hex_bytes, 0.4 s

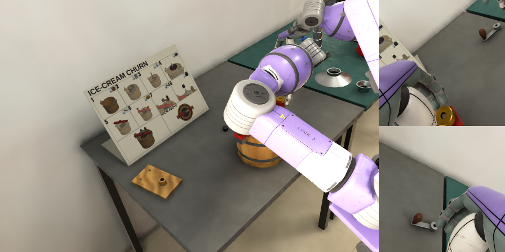R 288 596 1130, 0 100 0, -42 0 91, 47, tips 15 16 124, 24 77 125, 7 78 125, -10 40 66. L 213 615 889, 0 100 0, 58 0 -82, 40, tips 15 -19 124, 24 -74 126, 6 -74 125, -10 -40 66. Base. Camera 1557, -9 61 79, 99 14 0

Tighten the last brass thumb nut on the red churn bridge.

8008008008008008008318008008008008008008008008008008008008088087FF8067F81D7979800800800800800800800800800800800800800800800
